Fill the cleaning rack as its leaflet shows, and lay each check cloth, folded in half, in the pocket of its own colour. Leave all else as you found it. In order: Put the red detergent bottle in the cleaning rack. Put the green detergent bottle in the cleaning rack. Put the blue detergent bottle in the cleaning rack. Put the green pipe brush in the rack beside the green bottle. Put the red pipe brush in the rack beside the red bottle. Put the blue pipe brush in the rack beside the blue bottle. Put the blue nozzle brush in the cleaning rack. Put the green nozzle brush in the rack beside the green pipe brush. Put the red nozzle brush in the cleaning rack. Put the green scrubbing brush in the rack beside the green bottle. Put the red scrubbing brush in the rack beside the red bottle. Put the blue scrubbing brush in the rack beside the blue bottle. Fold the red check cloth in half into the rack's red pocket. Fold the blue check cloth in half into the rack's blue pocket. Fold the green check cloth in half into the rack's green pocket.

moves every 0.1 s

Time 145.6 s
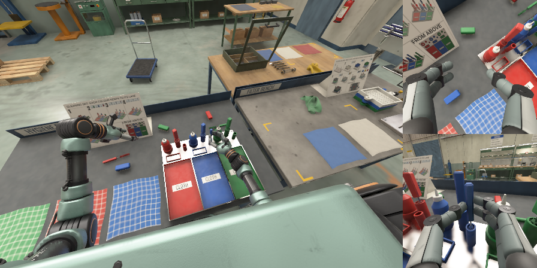C554 R518667369443505582582499557009t500487645i512513647m488513646e565631250 L412636346521585549592500461062t500540645i512462646m488461646e411621247 E488554

hold
Rt500504499i500496499m500496499
Rt500500499i500499500m500499500
Rt500499500i500502500m500502500
Rt500498500i500503500m500503500
Rt500497500i500504500m500504500
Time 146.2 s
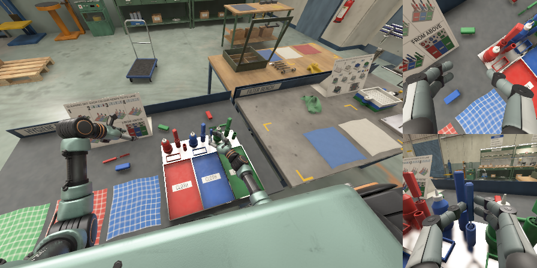C554 R518667369443505582582499557014t500484645i512516647m488516647e565631250 L412636346521585549592500461062t500540645i512462646m488461646e411621247 E488554

Rt500492500i500508500m500508500
Rt500492500
hold
hold
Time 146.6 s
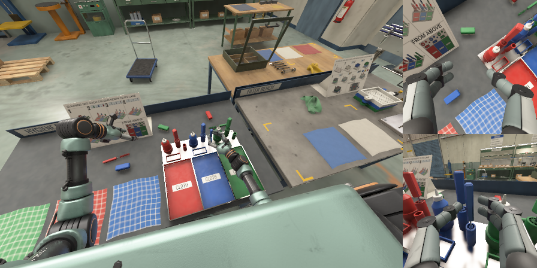C554 R518667369443505582582499557029t500476646i512523647m488522647e565631250 L412636346521585549592500461062t500540645i512462646m488461646e411621247 E488554

hold
hold
hold
R506496491
R513494483502499499500
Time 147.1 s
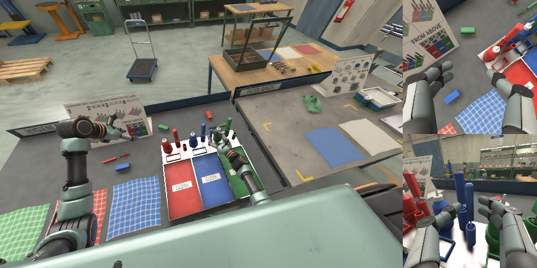C554 R519667368443505582582499557030t500476646i512523647m488523647e566631248 L412636346521585549592500461062t500540645i512462646m488461646e411621247 E488554

R518492480505497495500
R521490482507495492500
R519491490509493489500
R515492497511492488500
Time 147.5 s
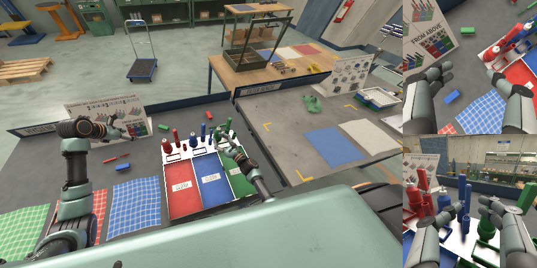C554 R526663362438505578577485562030t500476646i512523647m488523647e575630244 L412636346521585549592500461062t500540645i512462646m488461646e410621247 E488554

R512492501512492488500
R512492501512492487500
R512492501511492487500
R512492500511491487500
